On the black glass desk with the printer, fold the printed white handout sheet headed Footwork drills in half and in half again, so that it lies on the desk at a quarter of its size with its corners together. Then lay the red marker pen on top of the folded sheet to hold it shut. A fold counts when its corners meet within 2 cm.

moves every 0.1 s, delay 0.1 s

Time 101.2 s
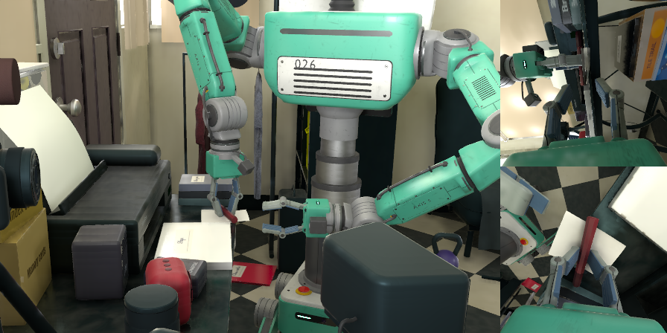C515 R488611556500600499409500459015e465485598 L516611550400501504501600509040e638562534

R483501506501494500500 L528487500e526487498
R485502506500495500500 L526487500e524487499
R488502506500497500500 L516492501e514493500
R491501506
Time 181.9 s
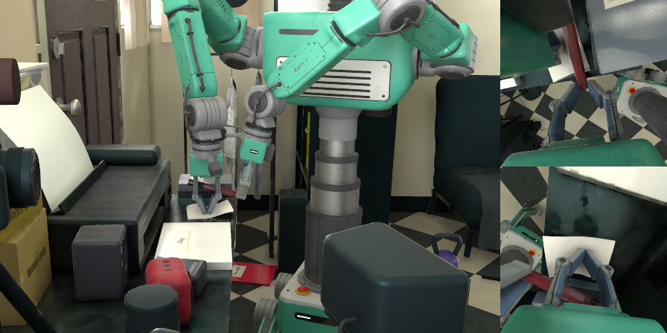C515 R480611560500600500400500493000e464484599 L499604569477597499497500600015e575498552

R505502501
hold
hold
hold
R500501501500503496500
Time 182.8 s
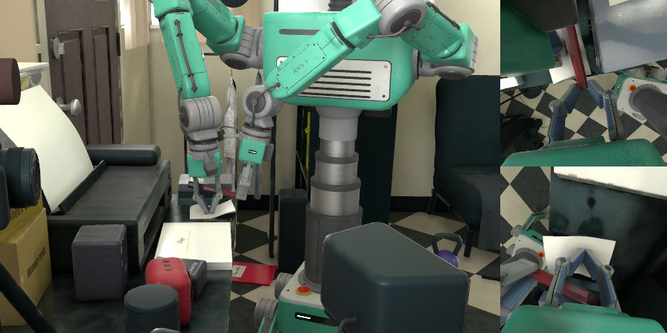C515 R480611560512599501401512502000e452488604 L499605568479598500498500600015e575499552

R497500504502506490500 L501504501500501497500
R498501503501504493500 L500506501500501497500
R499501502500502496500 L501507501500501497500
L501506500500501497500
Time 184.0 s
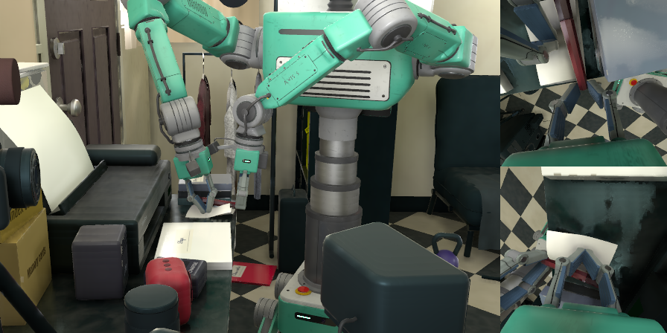C515 R479611561525597501404524510000e442492608 L498610568488599500500500600015e571506552

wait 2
L501495500
L501491500
L501488500
R501501502501499500500 L501487500
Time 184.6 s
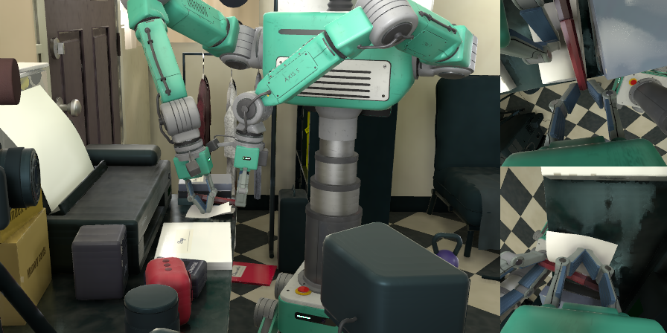C515 R479611561525597501404524510000e442492608 L498607568488599500500500600015e572504552

R501501503501498500500 L501488501
R501501504500497500500e494507501 L501490502
R501501505500496500500 L501493502
R500501504500497500500
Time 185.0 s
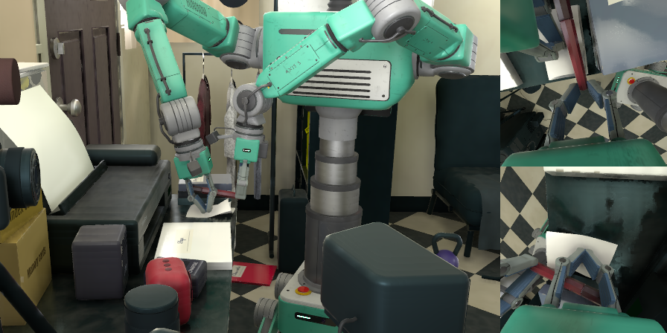C515 R479611562525597502403524506000e441493609 L498604569488599500500500600015e573501553

hold
R501501502
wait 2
L501502501
L501506501
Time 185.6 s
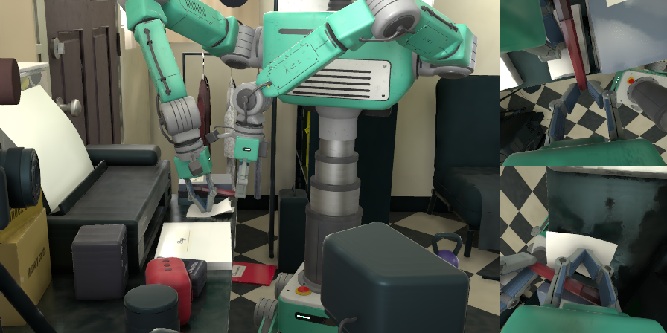C515 R479611562525597502403524505000e441493609 L498604569488599500500500600015e573501553

L501508502
L501508502
L501508502500499500500
L501506502
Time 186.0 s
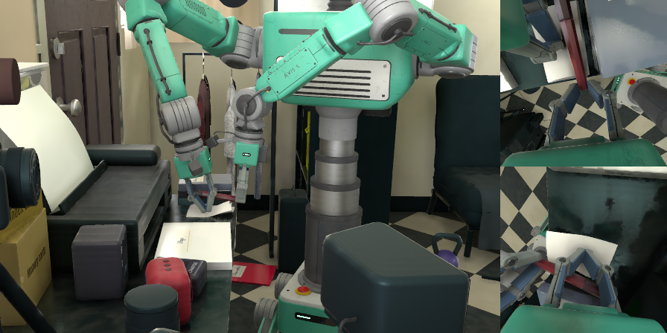C515 R479611562525597502403524505000e441493609 L498608569488599500500500600015e571504553

R501501503 L501504503
R501501504 L501502503
R500501504 L501501503
R500501504 L501500502
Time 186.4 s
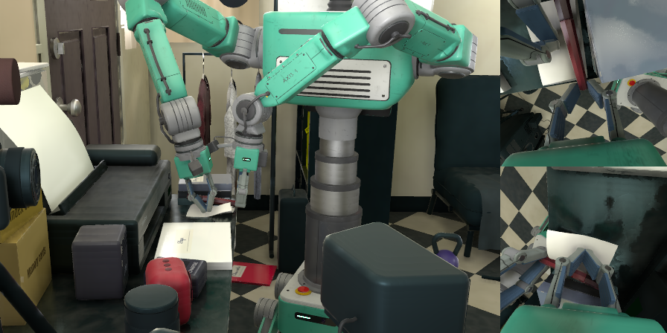C515 R479611563525597502403524505000e441492609 L498610570488599500499500600015e570504554

L501499502
hold
hold
hold
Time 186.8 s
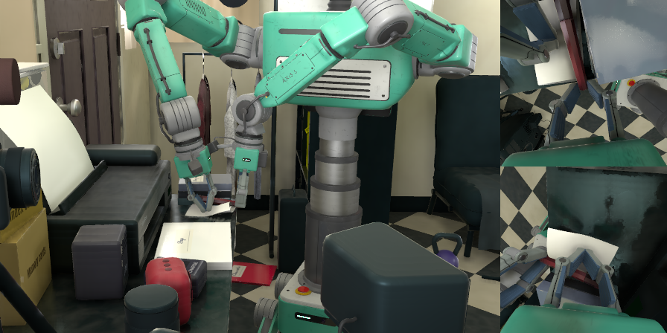C515 R479611563525597502403524505000e441492609 L498610571488599500499500600015e570504554

R501498502
R501495503
R501493503
R501492502
R501491502
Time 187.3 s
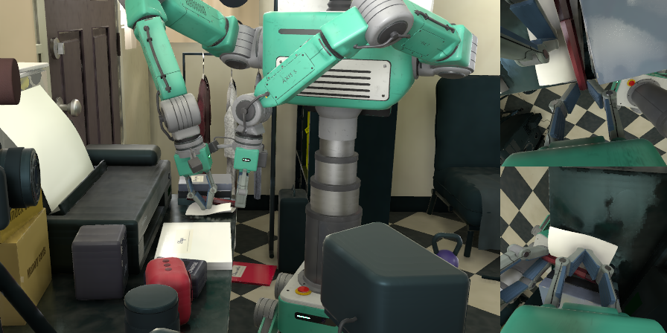C515 R479609564525597502403524505000e440490610 L498610571488599500499500600015e570504554

R501490502
R501489501
R501489500
R502489500
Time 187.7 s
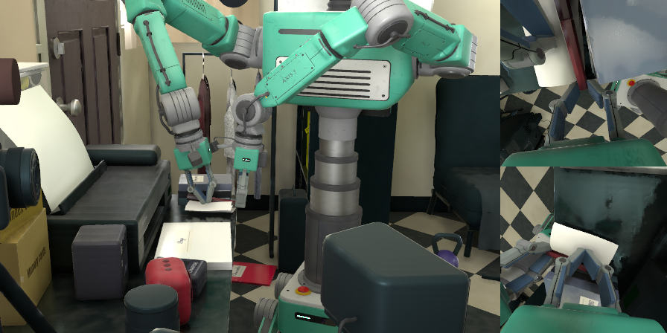C515 R479605564525597502403524505000e440488612 L498610571488599500499500600015e570504554

R502490500
R501493500
hold
hold
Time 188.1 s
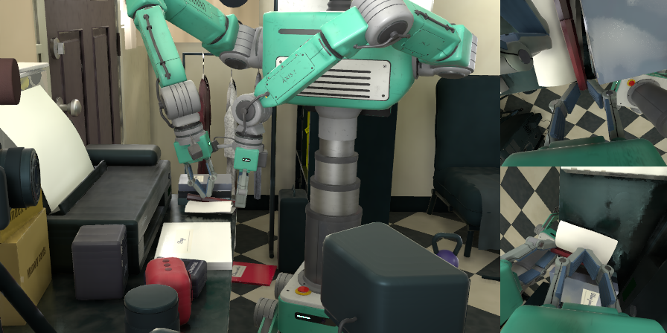C515 R479602564525597503403524505000e440486613 L498610571488599500499500600015e570504554

hold
R507496489499499499500
R513495478
R516500473499499499500
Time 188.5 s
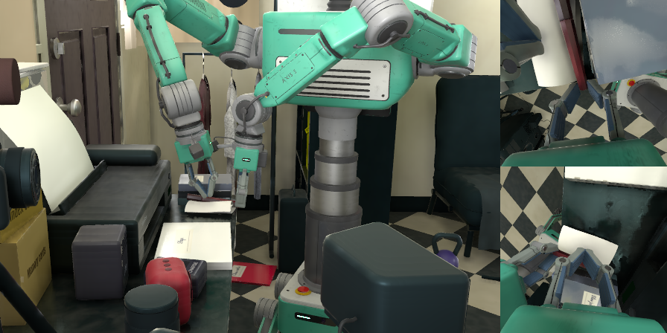C515 R481602559526597502403526504000e442488611 L498610571488599500499500600015e570504554

R517506473499499498500
R513513481
R508517491
R505514499 L501498501
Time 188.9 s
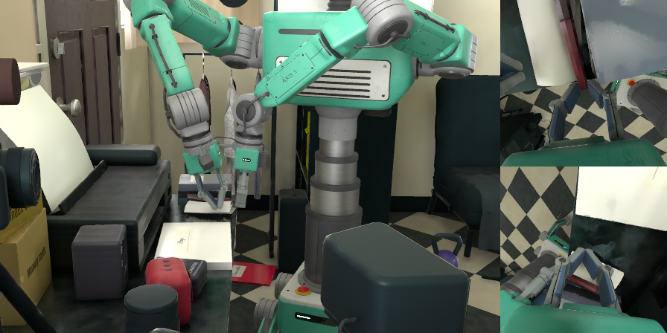C515 R486607551527596502404527503000e445495604 L498610571488599500499500600015e570504554

R502510503 L501497501500500499500
R501505506 L501496501
R500501507e494505503
R500498507e494503504 L501498501500500500500
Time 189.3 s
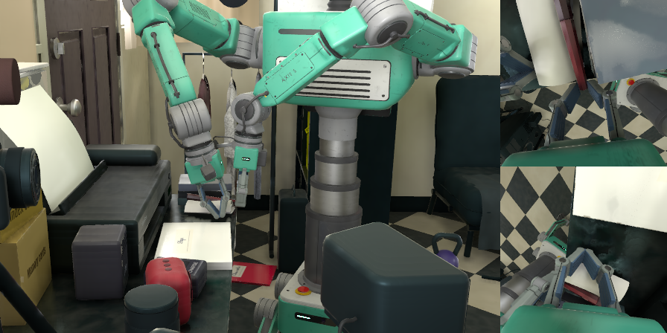C515 R486610552527596501404527503000e445497604 L498609571489599500499500600015e570504554

R501499507e496502502 L501498502
R501498505e498501501
R501499503e498503500 L501499501
R501499502e498503500
